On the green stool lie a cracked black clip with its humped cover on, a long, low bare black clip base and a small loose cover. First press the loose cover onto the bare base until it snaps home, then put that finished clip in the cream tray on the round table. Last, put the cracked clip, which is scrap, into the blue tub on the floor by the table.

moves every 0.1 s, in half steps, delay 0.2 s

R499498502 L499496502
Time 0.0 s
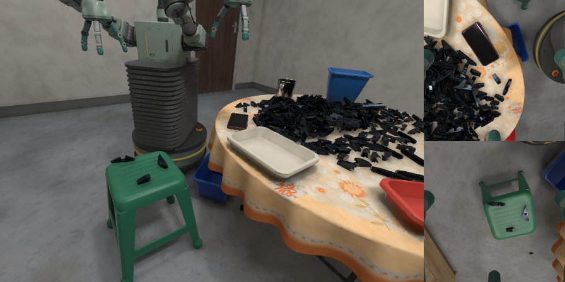C529 R400519453500600500598500479142t500418647i571541647m429541647e351470503 L521501454500600500402500522142t500582647i571459647m429459647e464475475

hold
Le494484508
L499498504e488470516
Le486460522
Le489458525
Le491452528
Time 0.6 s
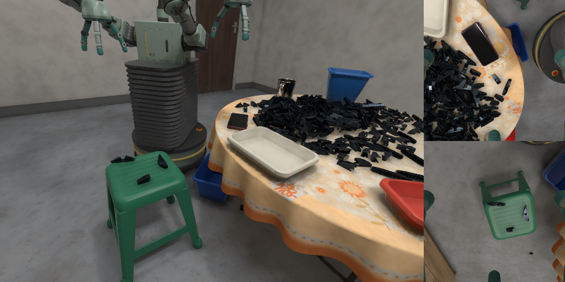C529 R400519452500600500598500479142t500418647i571541647m429541647e351470503 L521501454500600500402500522142t500582647i571459647m429459647e463472477

Le494448532
L499496502e498446536
Le503444540
Le509442542
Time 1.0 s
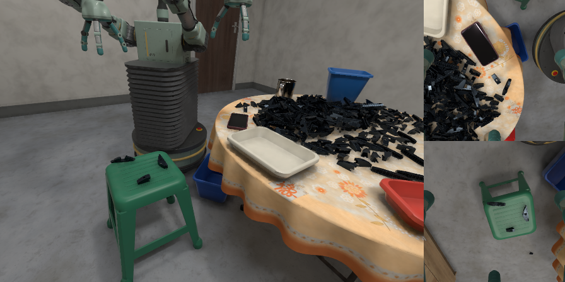C529 R400519452500600500598500479142t500418647i571541647m429541647e351470503 L521501454500600500402499521142t500582647i571459647m429459647e461463482

Le514442542
Le521442545
Le527444547
Le529452541
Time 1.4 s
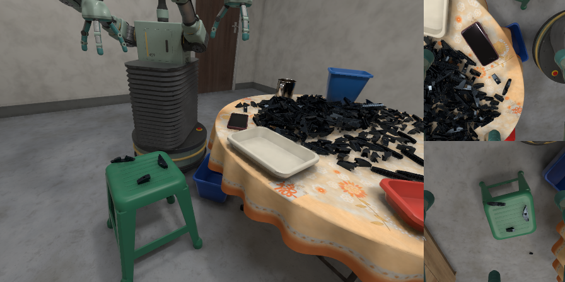C529 R400519452500600500598500479142t500418647i571541647m429541647e351470503 L521501454500600500402500522142t500582647i571459647m429459647e462451491

hold
hold
L499498502
hold
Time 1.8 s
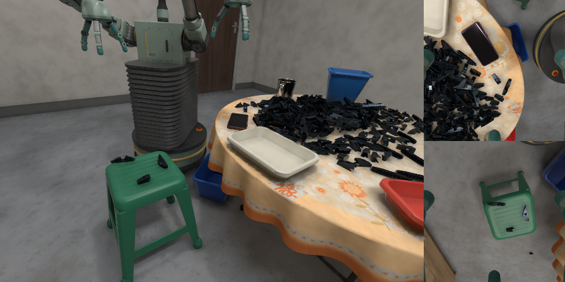C529 R400519452500600500598500479142t500418647i571541647m429541647e351470503 L521501454500600500402500521142t500582647i571459647m429459647e467442499

hold
R478502516 L482514491500510500500t500495500i495503500m505503500e483520483
R456506530 L464536478499522502500t500488500i489506500m511506500e464540468
R428514544 L442558465499534502500t500488500i490506500m510506500e444564454
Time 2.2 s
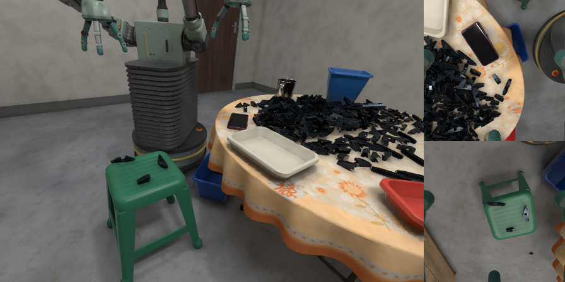C529 R400519452500600500598500479142t500418647i571541647m429541647e351470503 L521501454500600500402500521142t500582647i571459647m429459647e467442499

R412518552 L432568457499540502500t500490500i491505500m509505500e442568455
R406518557 L427574454499544502500t500494500i491506500m510506500
R406516557 L427574454498544503500t500495500i490506500m510506500
R417516553 L429576455498544503500t500495500i490505500m509506500
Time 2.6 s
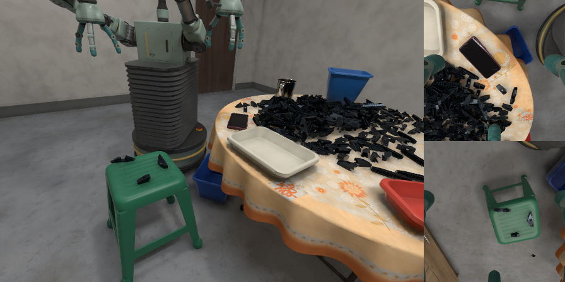C529 R388522459500600500598500479142t500418647i571541647m429541647e338472508 L512511448499600500408499539122t500569647i560466647m440466647e458451492

R426514547 L429576455498544503500t500494500i490505500m510506500
R440512538 L428578452498544503500t500493500i490506500m510506500e474546481
R453508530 L428578452498544503500t500492500i490506500m510505500e479544482
R474504518 L428576452498544503500t500491500i490506500m510506500
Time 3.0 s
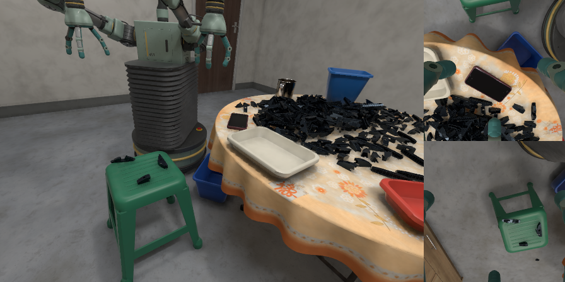C529 R372525469500600500598500479142t500418647i571541647m429541647e322475517 L499525439497600500423498564100t500562647i548472647m452473647e450460488

R491498508 L428576452498544503500t500491500i490506500m510506500
L428576452498544503500t500491500i489506500m511506500
L429578455498544503500t500490500i489506500m511506500
L428576460498544503500t500488500i490506500m510505500e490552480
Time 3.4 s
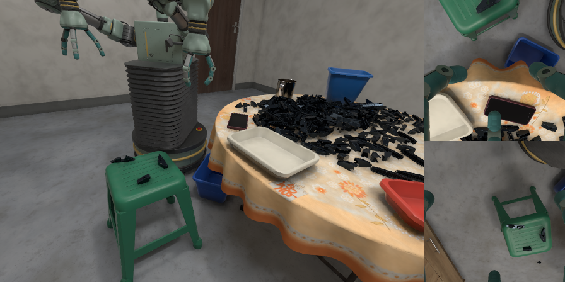C529 R366526473500600500598500479142t500418647i571541647m429541647e316476522 L485540430495600500445498583074t500552647i536479647m464479647e446468485

L426576466498544503500t500488500i495503500m505503500e491552481
L425576470498544503500t500487500i496502500m504502500e492550484
L425576474498544503500t500496499i495503498m505503498e489556485
L425576480498544503500t500488495i483510492m517510492
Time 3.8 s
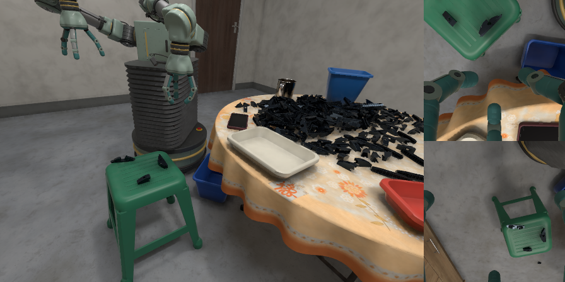C529 R366526473500600500598500479142t500418647i571541647m429541647e317476522 L471555422494600501471497596048t500538647i525485647m475485647e443478482

L423576486498544503500t500497499i497502499m503502499
L422576492498544503500t500489497i490506496m510506496
L419576495498544503500t500502503i509495504m491495504
L420576501498544503500t500501502
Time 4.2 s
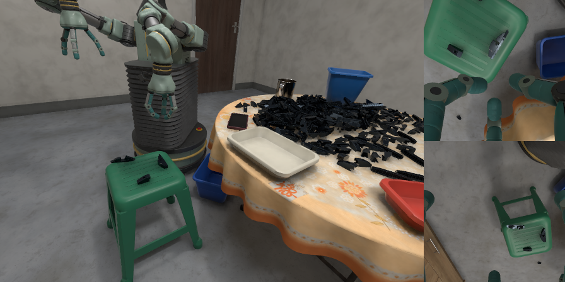C529 R366526473500600500598500479142t500418647i571541647m429541647e317476522 L456570417493600502500498600024t500526644i514492643m486492643e440488480

L420576508498544503500
L418576514498544503500e486558499
L418576517498544503500
L417574521499544504500
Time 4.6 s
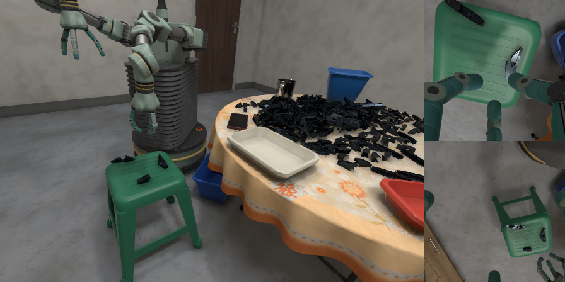C529 R366526473500600500598500479142t500418647i571541647m429541647e317476522 L441585417492600504528499596036t500527647i522487646m478487646e436499480

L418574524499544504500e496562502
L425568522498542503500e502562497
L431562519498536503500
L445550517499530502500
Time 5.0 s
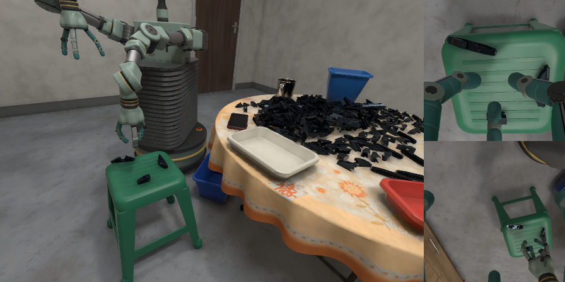C529 R366526473500600500598500479142t500418647i571541647m429541647e317476522 L425600421491599506555500584038t500527647i523487647m477487647e434510481

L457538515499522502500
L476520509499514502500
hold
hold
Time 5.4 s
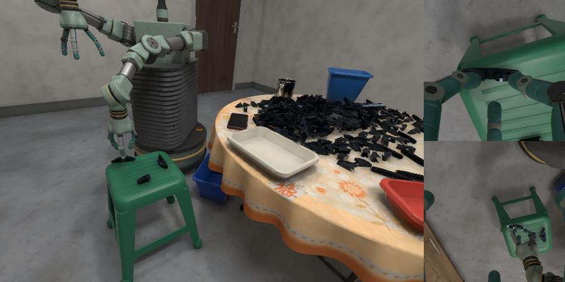C529 R366526473500600500598500479142t500418647i571541647m429541647e317476522 L413611424492599507571501571038t500527647i523487647m477487647e434520481

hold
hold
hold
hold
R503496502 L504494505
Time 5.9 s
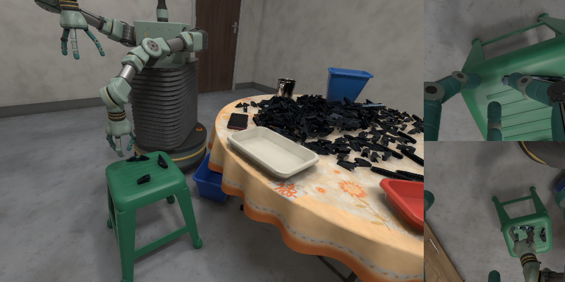C529 R366526473500600500598500479142t500418647i571541647m429541647e317476522 L412612424491599507573501569038t500527647i523487647m477487647e434522481

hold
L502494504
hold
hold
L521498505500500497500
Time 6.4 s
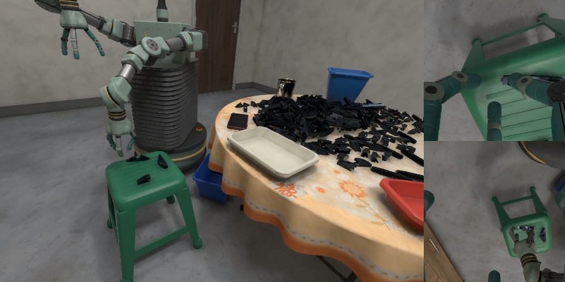C529 R366526473500600500598500479142t500418647i571541647m429541647e317476522 L412611424491599507573502569038t500527647i523487647m477487647e433521482

L538498508500500493500
L551498508503500490500e508490496
L553498509503500490500e512488491
L550498507503500490500
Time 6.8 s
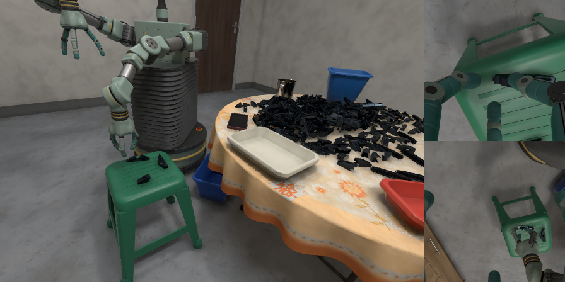C529 R366526473500600500598500479142t500418647i571541647m429541647e317476522 L416612425494600507573499569038t500527647i523487647m477487647e433520482

L540496507502500491500
L526496505
hold
hold
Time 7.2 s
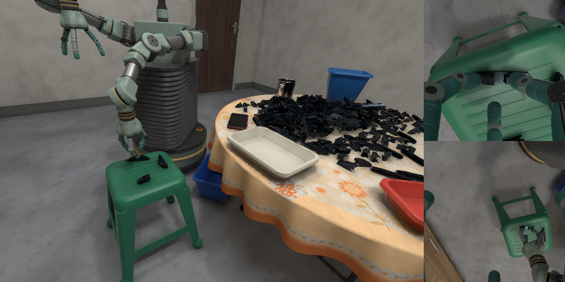C529 R366526473500600500598500479142t500418647i571541647m429541647e317476522 L425612426500600509572494569038t500527647i523487647m477487647e434517481

hold
hold
L500498503
hold
L500498503
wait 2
L502512507497502500500
L505528511495502504500
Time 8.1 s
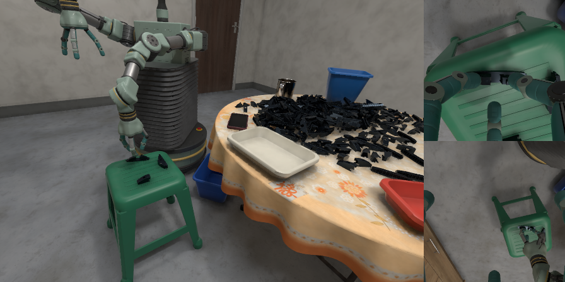C529 R366526473500600500598500479142t500418647i571541647m429541647e317476522 L425612426501600509572493569038t500527647i523487647m477487647e434517481

L506538512
L507536508
L504530505
L502524504
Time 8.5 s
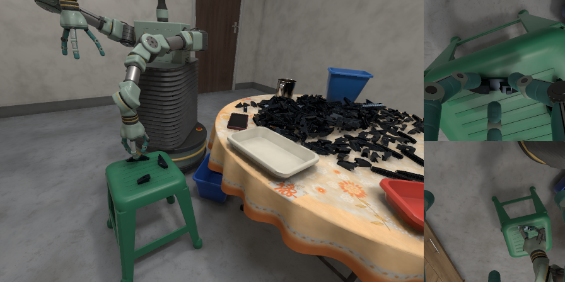C529 R366526473500600500598500479142t500418647i571541647m429541647e317476522 L426617427500600507573496568038t500527647i523487647m477487647e433518481

hold
hold
hold
Lt500496500i496502500m503502500
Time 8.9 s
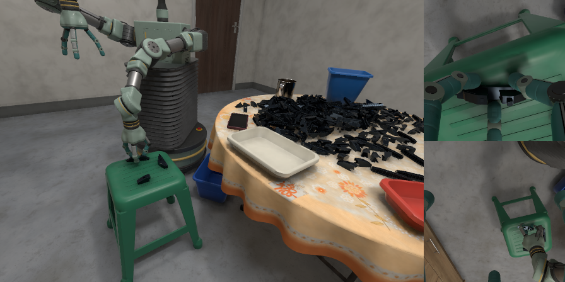C529 R366526473500600500598500479142t500418647i571541647m429541647e317476522 L426622427500600506573496568037t500527647i523487647m477487646e434522481

R502496501 Lt500488500i490506500m510506500
Lt500488500i490506500
Lt500497499i496502499m503502499
Lt500497497i494503496m506503496
hold
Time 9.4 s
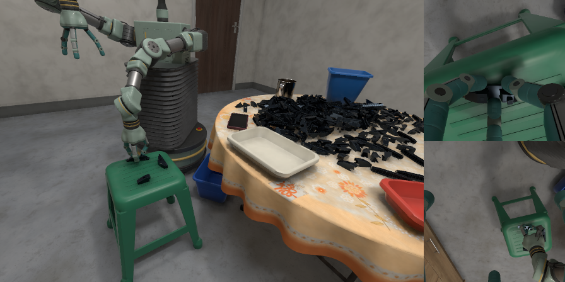C529 R366526473500600500598500479142t500418647i571541647m429541647e317476522 L426621427500600506573496568022t500518647i516491647m483490647e434522481

Lt500495498i493503497m508505496
Lm508504497
Li495501499m507504498
hold
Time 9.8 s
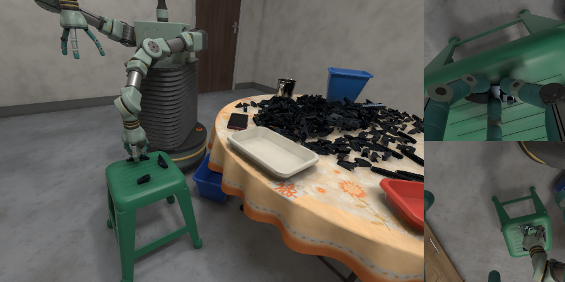C529 R366526473500600500598500479142t500418647i571541647m429541647e317476522 L426622427499600507573496568018t500516645i514494645m484491646e434522481

hold
L503492502
L502484504
L500472503
L500466500t500498499i495501498m506503497e502476497
L499472482491500498500t500497499m507504496e504488495
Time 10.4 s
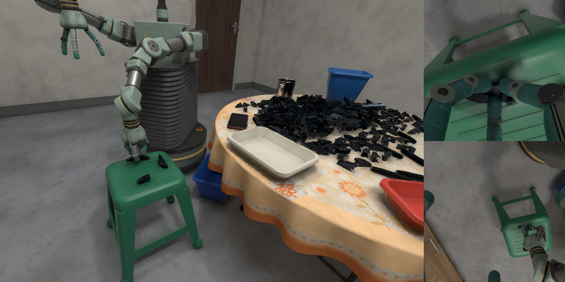C529 R366526473500600500598500479142t500418647i571541647m429541647e317476522 L426620427499600507573496568014t500514645i513495645m485492646e434521481

L494486464485500497500i493502497m508505496e511508495
L490496453482502494500t500497499m509505496
L492498454482506494500t500497499
L494496471486536495500
